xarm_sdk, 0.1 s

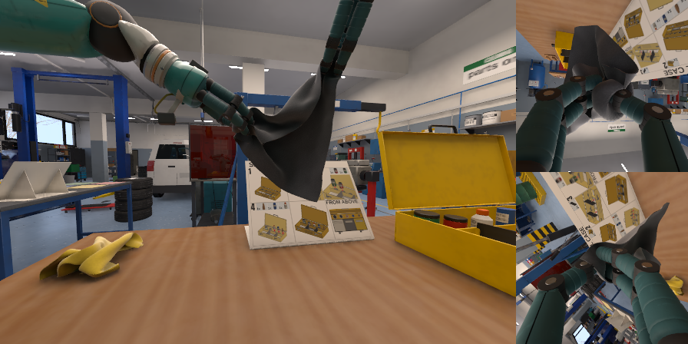R 533 -46 1283, 71 21 -67, -71 22 -67, 0, tips 0 -7 145, 12 1 146, -12 3 147. L 530 118 1183, 49 -71 -50, 82 57 0, 0, tips 0 8 143, 12 -8 146, -12 -6 145. Base. Head 12 3. Camera 197 19 1108, 98 21 -5, 21 -98 0
right.set_servo_cartesian([532.8, -46.3, 1283.3, -135.1, 17.8, -90.1])
right.set_gripper_position(0)
right.move_thumb(0.0, -7.1, 145.5)
right.move_index(11.5, 1.4, 146.2)
right.move_middle(-11.5, 3.0, 147.4)
left.set_servo_cartesian([529.8, 118.2, 1182.7, -179.5, 59.7, 125.4])
left.set_gripper_position(0)
left.move_thumb(0.0, 7.9, 143.0)
left.move_index(11.5, -7.7, 145.7)
left.move_middle(-11.5, -6.3, 144.7)
base.move(0.0, 0.0, 0.0)
head.move(12.0, 3.0)

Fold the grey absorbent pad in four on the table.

right.set_servo_cartesian([532.7, -46.4, 1283.3, -135.1, 17.8, -90.2])
right.move_thumb(0.0, 9.2, 137.1)
right.move_index(11.5, -10.9, 140.2)
right.move_middle(-11.5, -10.6, 140.7)
left.set_servo_cartesian([529.8, 118.2, 1182.7, -179.6, 59.7, 125.4])
left.move_thumb(0.0, -1.4, 138.5)
left.move_index(11.5, 1.5, 141.7)
left.move_middle(-11.5, -0.1, 142.0)
head.move(11.9, 3.2)
